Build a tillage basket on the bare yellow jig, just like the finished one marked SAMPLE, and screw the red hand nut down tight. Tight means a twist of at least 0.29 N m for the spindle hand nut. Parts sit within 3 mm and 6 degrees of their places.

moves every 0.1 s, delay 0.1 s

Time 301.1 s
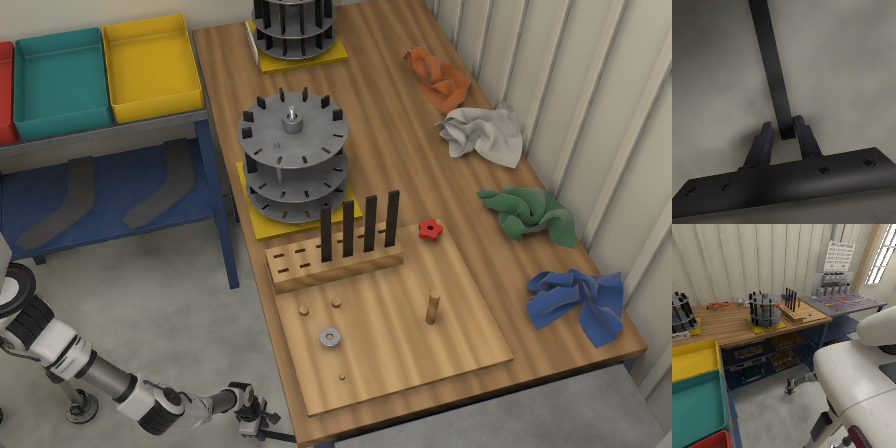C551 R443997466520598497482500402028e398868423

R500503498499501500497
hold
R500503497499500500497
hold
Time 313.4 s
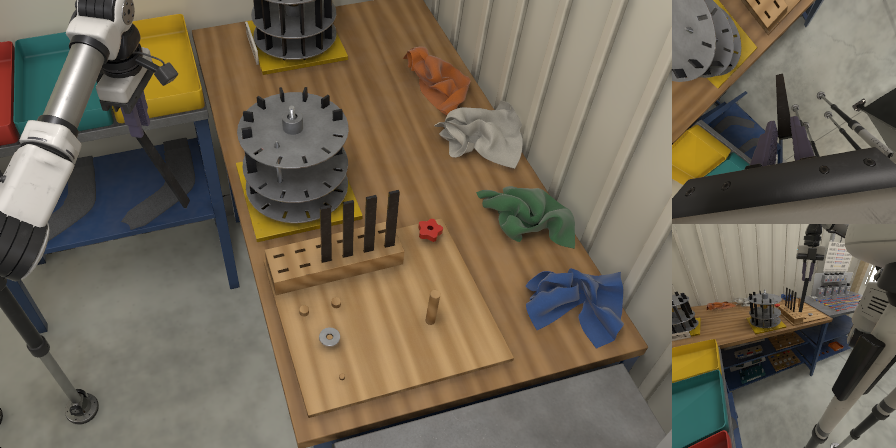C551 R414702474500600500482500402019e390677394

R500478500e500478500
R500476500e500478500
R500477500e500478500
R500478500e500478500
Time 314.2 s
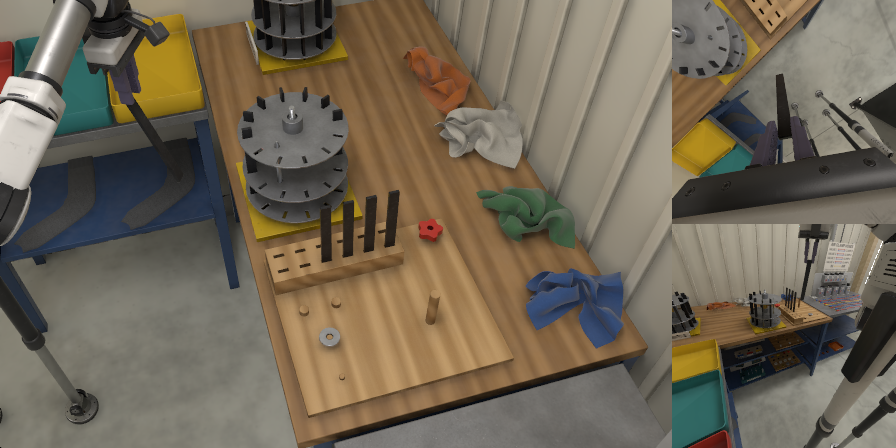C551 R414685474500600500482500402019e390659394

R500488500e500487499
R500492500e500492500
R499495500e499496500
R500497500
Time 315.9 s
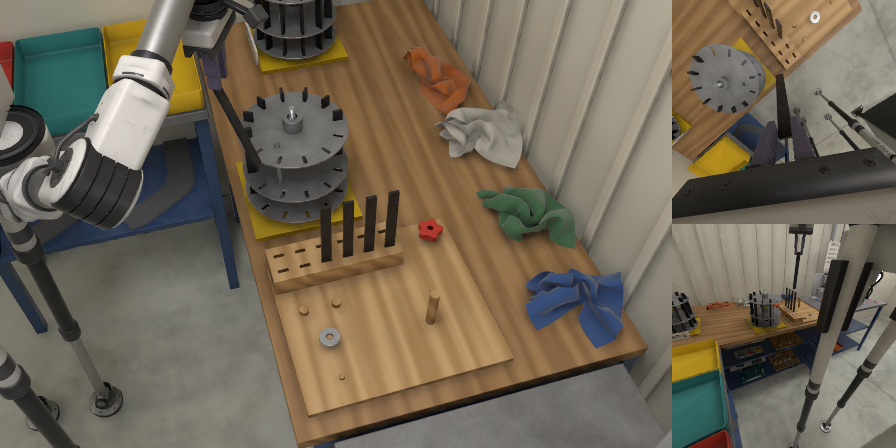C551 R450679476500600500481500402019e425653396

B544499499
B531500499
B517500499
hold
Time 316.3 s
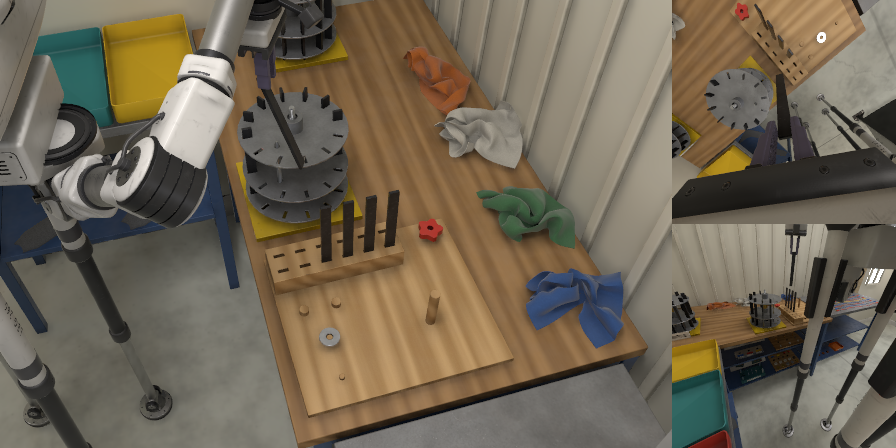C551 R470680477499600500481500402019e444653396

hold
hold
hold
hold
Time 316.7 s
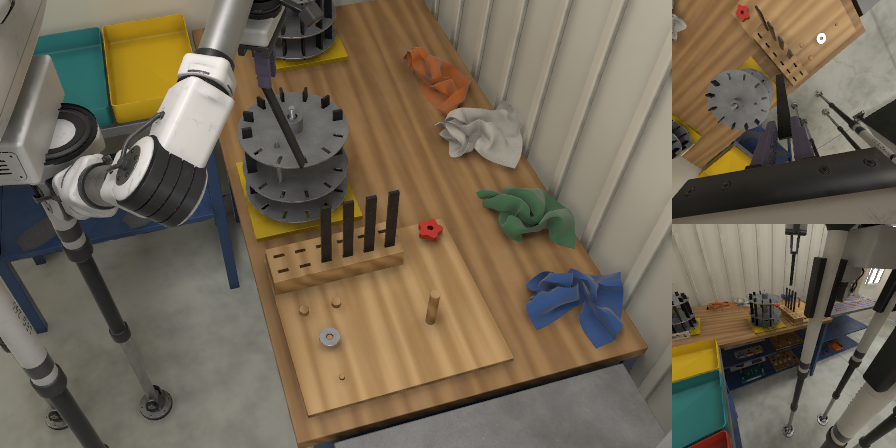C551 R470679476500600500481500402019e445653396

hold
hold
R500489500
R500481501
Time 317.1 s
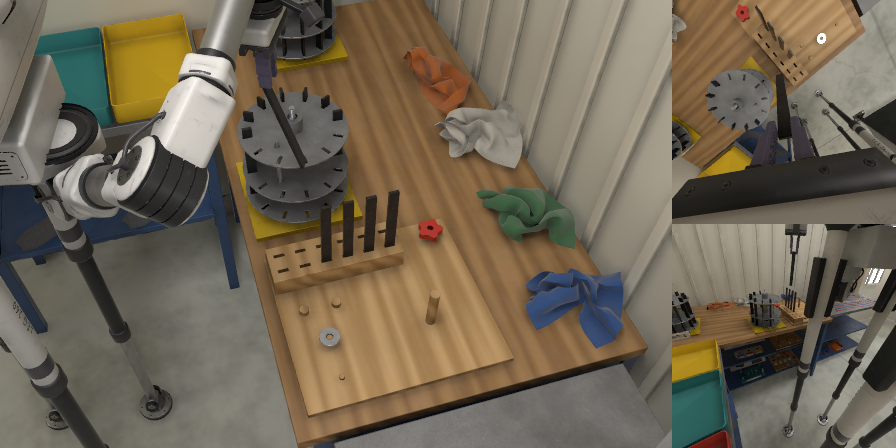C551 R470679476500600500481500402019e445653396

R497483506500503501500e502494509
R494494512501506503500e507499510
R491508520502512506500e517508511
R489517527503517509500e525517512
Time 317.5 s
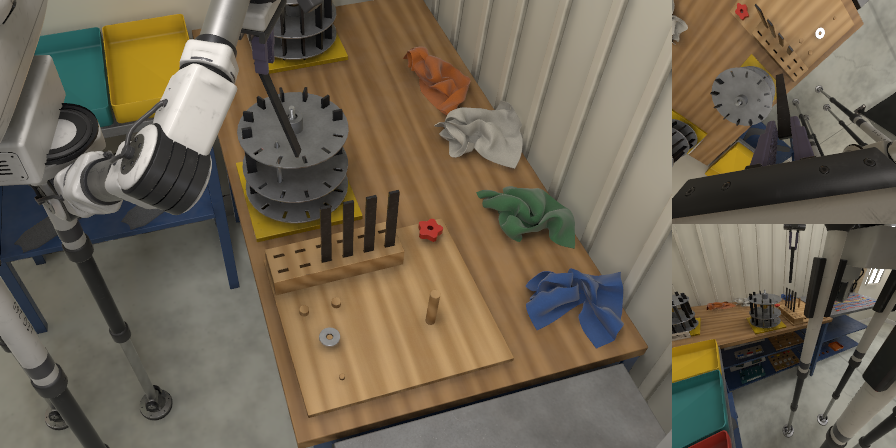C551 R468674480497600501475500403019e446652400

R488522529504520511500e525521510
R488522528506520511500e522523507
R488523526506521510500e518523502
R489524525506520509500e512519498
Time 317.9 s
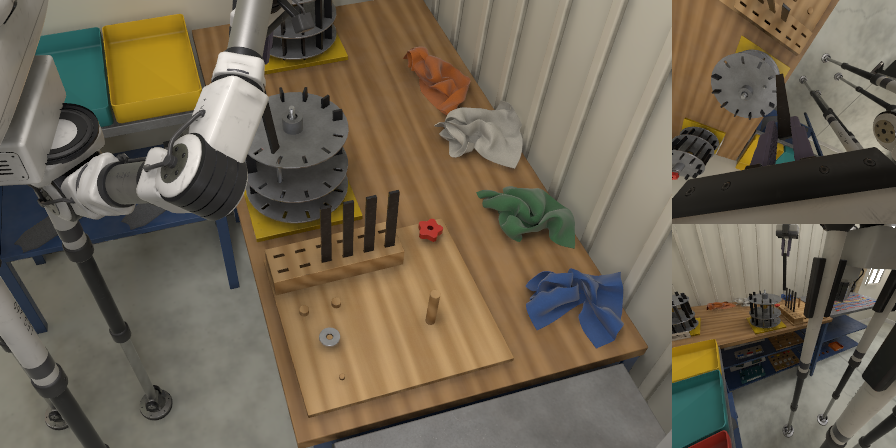C551 R464682490485598508453500412019e456659404

R492525520506517508500e506515495
R494522513505512506500e506517494
R497513506503506503500e506514496
R499505502501502501500
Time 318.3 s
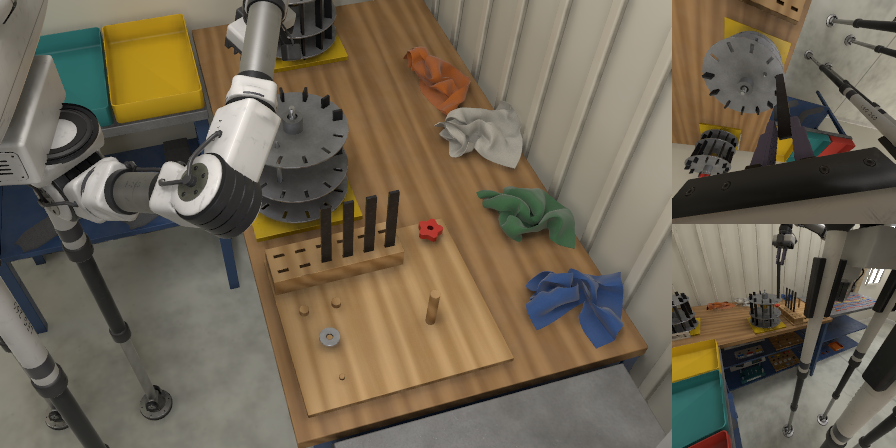C551 R460693498477595521432500426019e460667402

hold
hold
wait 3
R499499499
hold
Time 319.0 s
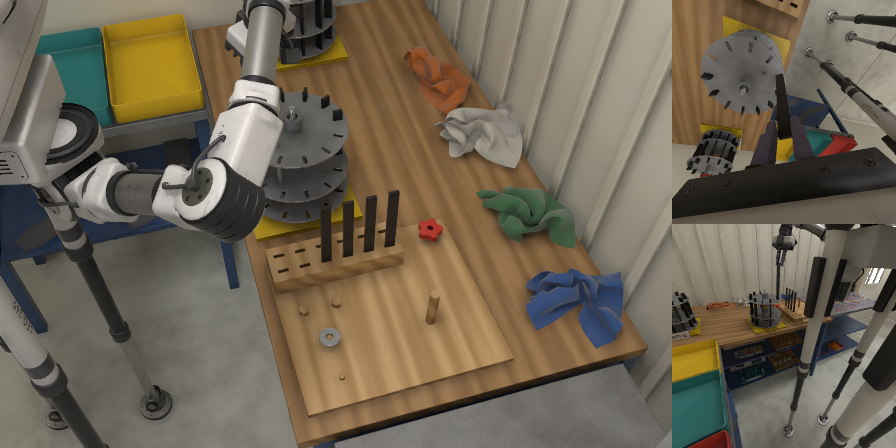C551 R460693499477595522432500427019e461668402

hold
R500499500
hold
R500500502
R500502505
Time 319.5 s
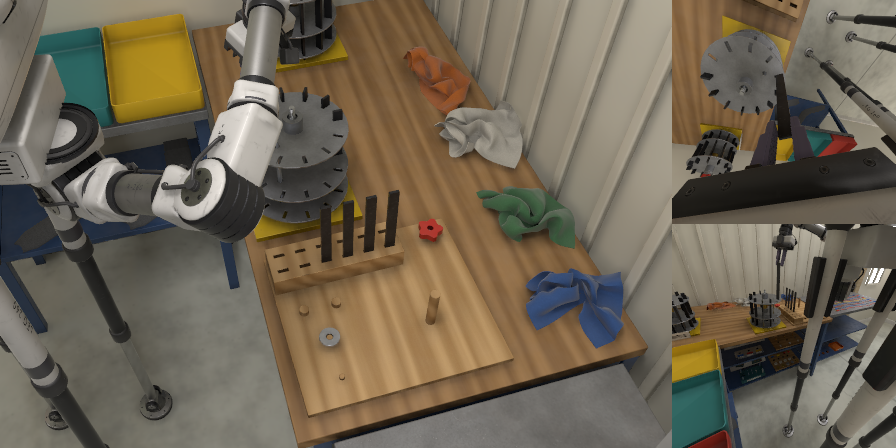C551 R460693498477595522432500427019e461668402

R500505506
R500507504
R500508501
R500508499
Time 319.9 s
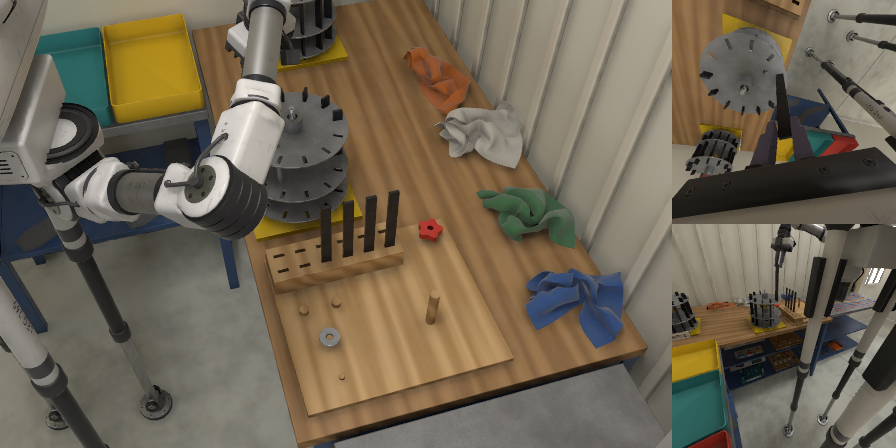C551 R460696500477595522432500427019e461668403

R500506499
R500503500
hold
hold
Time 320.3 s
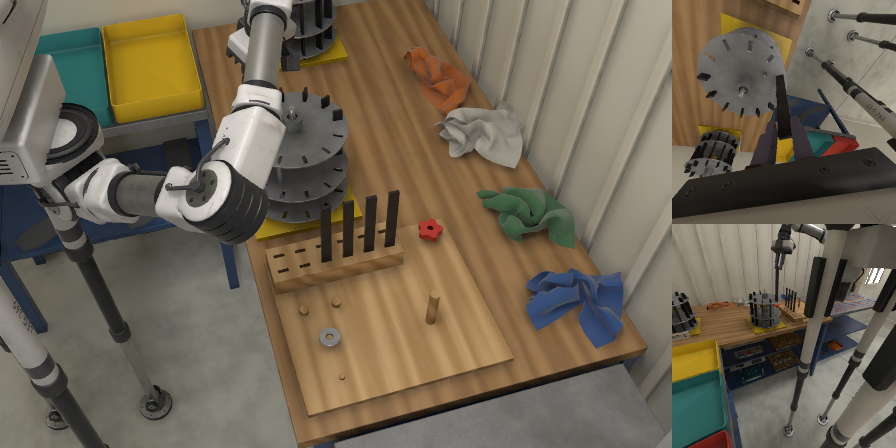C551 R460698500477595522432500427019e462670402

hold
R501503499
R501508499501500500500
R501517499
R500523499
